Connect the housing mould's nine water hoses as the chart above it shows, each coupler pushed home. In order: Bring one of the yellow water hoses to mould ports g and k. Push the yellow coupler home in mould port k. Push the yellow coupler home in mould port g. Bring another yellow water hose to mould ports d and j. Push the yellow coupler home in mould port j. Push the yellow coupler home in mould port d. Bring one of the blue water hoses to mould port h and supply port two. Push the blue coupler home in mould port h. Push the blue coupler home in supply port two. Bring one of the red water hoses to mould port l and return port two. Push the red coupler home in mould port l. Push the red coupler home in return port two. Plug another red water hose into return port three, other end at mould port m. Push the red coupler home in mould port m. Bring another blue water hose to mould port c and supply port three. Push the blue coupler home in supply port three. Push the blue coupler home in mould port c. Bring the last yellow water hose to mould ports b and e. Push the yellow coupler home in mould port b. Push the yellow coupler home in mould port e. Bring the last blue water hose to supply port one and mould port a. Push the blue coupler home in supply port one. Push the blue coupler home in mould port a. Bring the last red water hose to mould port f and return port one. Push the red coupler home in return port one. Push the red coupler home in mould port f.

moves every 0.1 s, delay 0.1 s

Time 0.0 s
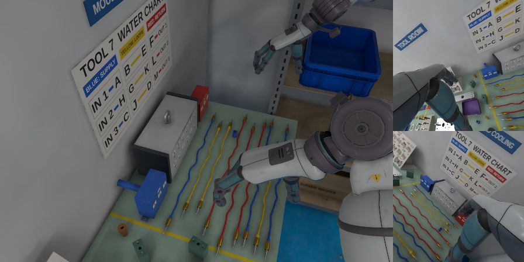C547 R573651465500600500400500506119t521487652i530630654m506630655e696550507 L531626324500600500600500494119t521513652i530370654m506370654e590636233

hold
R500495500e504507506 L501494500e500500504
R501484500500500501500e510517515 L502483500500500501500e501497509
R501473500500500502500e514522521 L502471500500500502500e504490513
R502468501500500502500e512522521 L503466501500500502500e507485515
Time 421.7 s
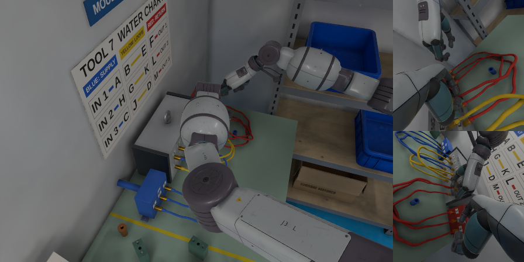C547 R537705499483591538409500459012t524535633i526581635m509554593e668663441 L509715466473596502468493406000t525457633i528432635m509446585e511639330

L487500504t499494497i500505497m500500496
L487501504t499493497i501506497m500499497
L485501504t498492496i501507496
L481501505t498490496i501508496m500498499
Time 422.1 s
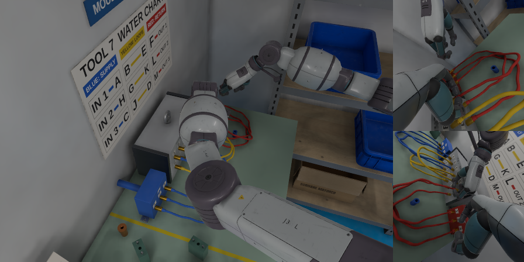C547 R538704499483591539409500459012t524535633i526581635m509554593e668663441 L507714467473596502468493406000t527458633i527432635m509446580e512639332

L480501505500500500500t499489495i502509495
L485501504
hold
hold
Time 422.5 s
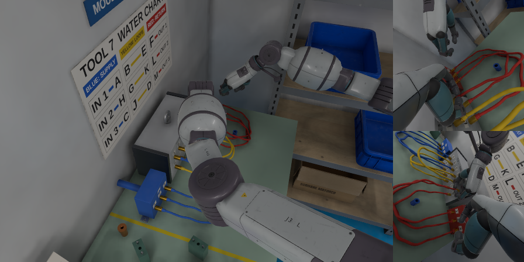C547 R538704499482591539409500459012t524535633i526581635m509554593e668663441 L504714468474596502467493406000t528458633i529433635m509444579e513638333

hold
hold
L491501500
L495501498
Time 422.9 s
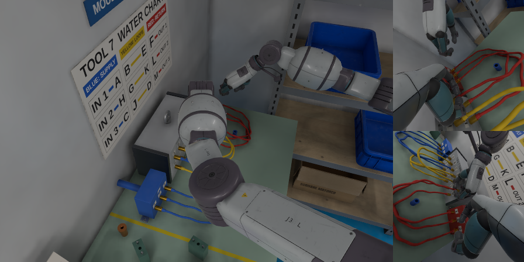C547 R538704499482590539409500459012t524535633i526581635m509554593e668663441 L504714468473596502467493406000t528458633i529433635m509444579e513638333

L499501497
L503502497
L503502497t498494497i500504497m500501503
Lt498502500i499494499m500502509
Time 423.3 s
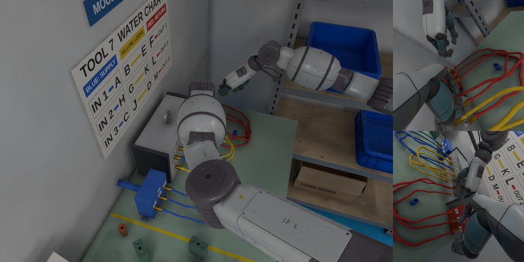C547 R537705499483591538409500459012t524535633i526581635m509554593e668663441 L504714467473596502468493406000t527457633i528432635m509444579e512638332

L502501499t498508502i498488500m500500510
Lt499510502i498487500m500500508
Lt499509502m499500506
Lt500506500i499497500
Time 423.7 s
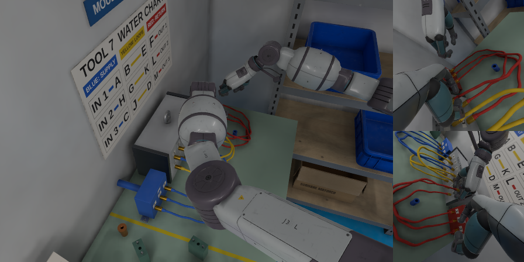C547 R537705499483591538409500459012t524535633i526581635m509554593e668663441 L506715467473596502468493406011t524463634i526420635m509445590e512639332

Lt500503499
Lm500500501
L499500499
L500497499
L503490497503498501500t501501500e490495491
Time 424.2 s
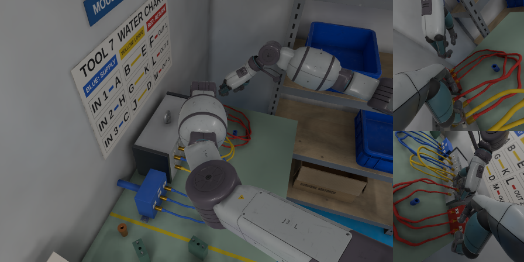C547 R537705499483591538409500459012t524535633i526581635m509554593e668663441 L506715467473596502468493406014t524466633i526418635m508446593e512639332

L508482495505495501500e483493485
R500497498 L514474489506491502500t500498500
R502497494500501500500 L519471482505489502500
R502494491499501500500 L518471470504488503500
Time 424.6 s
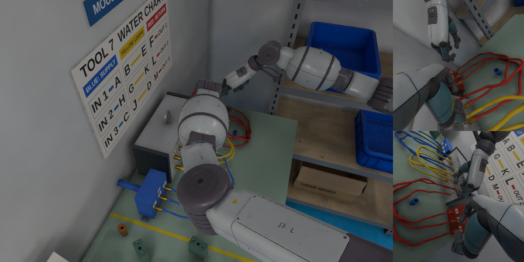C547 R537705499483591538409500459012t524535633i526581635m509554593e668663441 L508709465471596505474497403014t524467633i526418635m508446593e506637326

R503492488499502499500 L515474460502487502500t500499500
R504491487 L509482451500485501500
R503490487499501500500 L505486449499485501500
R503491490498501500500 L499491446499485502500e482502465
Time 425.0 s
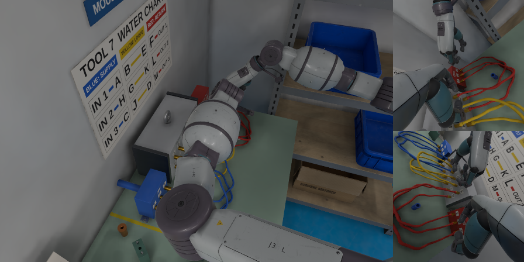C547 R539702495484591538408500461012t524535633i526581635m509554593e671662441 L515698450467595503493501400013t524465633i526418635m508446593e497637313

R503493491 L496495446499485502500e483502465
R503493492499501499500 L493499446498485501500e486504466
R502493491499501499500 L494501446498485501500e489507468
R502493491 L494499446498484501500e490506468
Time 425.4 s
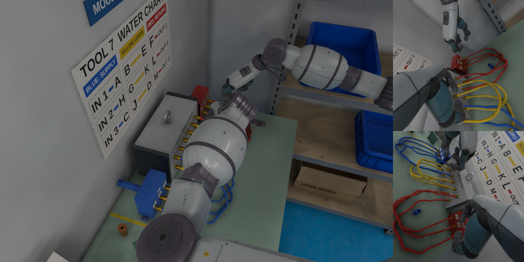C547 R540699491485592537408500462012t524535633i526581635m509554593e674661441 L514695428466594497513501401013t524465633i526418635m508446593e490639298

R502493491499501500500 L495498446498484502500e492505469
R503494491 L495499448498485502500e493505471
R502493492499501500500 L495500452498487502500e494504473
R502497494499501499500 L496503462497490501500
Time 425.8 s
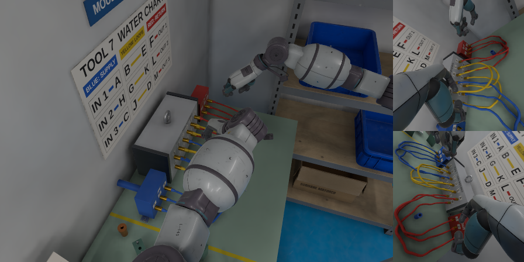C547 R541695487485592536407500463012t524535633i526581635m509554593e676660442 L512694406465593490534502406013t524465633i526418635m508446593e487641284

R501498496 L496503474497493501500
L497502488498496500500
hold
R500500501
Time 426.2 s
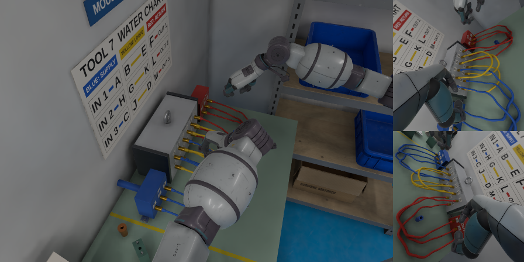C547 R541695485487593535407500464012t524535633i526581635m509554593e676660442 L510695394466593485544501410013t524465633i526418635m508446593e485643277

hold
hold
hold
hold
R499499500 L500499500
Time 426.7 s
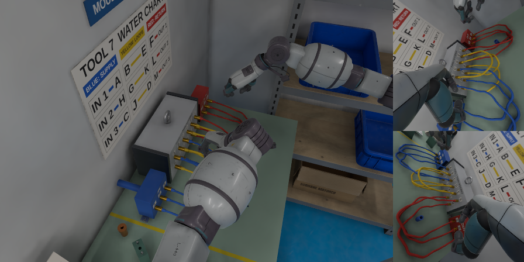C547 R541695485487593535407500464012t524535633i526581635m509554593e676660442 L510695394466593484544500410013t524465633i526418635m508446593e486643277

L500498500
hold
hold
hold
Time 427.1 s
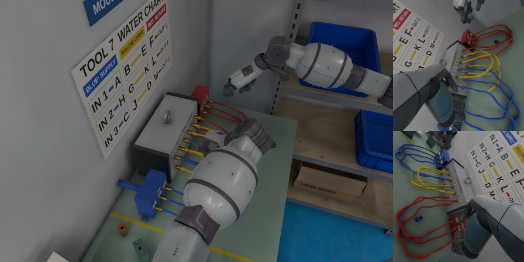C547 R541694485487593535407500464012t524535633i526581635m509554593e676660442 L510695394466593484544500410013t524465633i526418635m508446593e485643277

hold
hold
hold
hold
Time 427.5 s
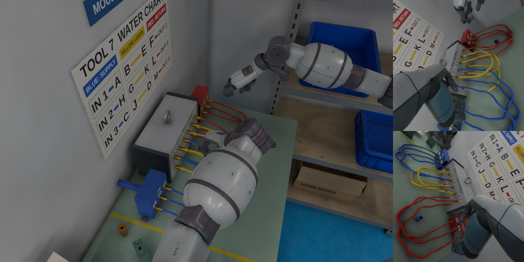C547 R541694485487593535407500464012t524535633i526581635m509554593e676660442 L510695394466593484544500410013t524465633i526418635m508446593e485643277

hold
hold
hold
hold
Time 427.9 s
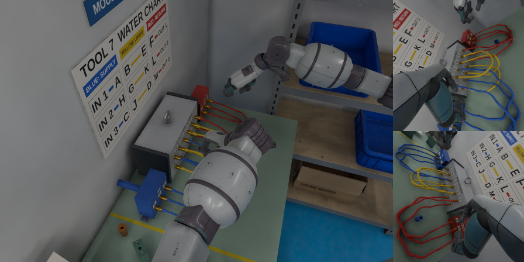C547 R541694485487593535407500464012t524535633i526581635m509554593e676660442 L510695394466593484544500410013t524465633i526418635m508446593e485643277

done
